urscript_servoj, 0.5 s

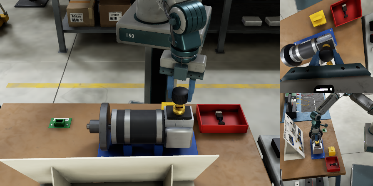R joints 8 50 48 86 -40 62 -132, 596 216 203, 0 0 -100, -2 100 0, 42. Torso joints 570. Camera 1317 315 741, -77 -23 -60, -29 96 0
servoj([0.1383, 0.8729, 0.8423, 1.5091, -0.7045, 1.0793, -2.2984])
rq_move(158)
set_torso([0.570])

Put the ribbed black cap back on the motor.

servoj([0.1274, 0.8946, 0.8255, 1.5150, -0.7187, 1.0552, -2.2868])
rq_move(181)
